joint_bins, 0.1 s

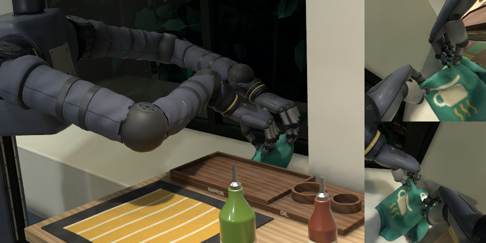R joints 70 15 -82 95 32 -72 79, 578 67 168, 8 19 -98, 99 11 10, 0, tips 16 44 122, 21 60 125, 4 58 125, -13 54 122, -28 56 109. L joints 69 50 -84 91 73 -23 4, 639 157 156, 26 -23 -94, -71 61 -35, 2, tips 15 -44 121, 17 -61 126, 4 -60 125, -13 -52 122, -28 -54 109. Torso joints 578. Base. Camera 645 -1367 652, -17 95 -27, 98 16 -7

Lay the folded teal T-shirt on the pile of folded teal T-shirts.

128 128 128 124 128 130 128 0 128 128 128 128 128 128 128 128 128 128 128 128 128 128 128 129 123 127 121 135 128 120 0 128 128 128 128 128 128 128 128 128 128 128 128 128 128 128 128 128 128 128
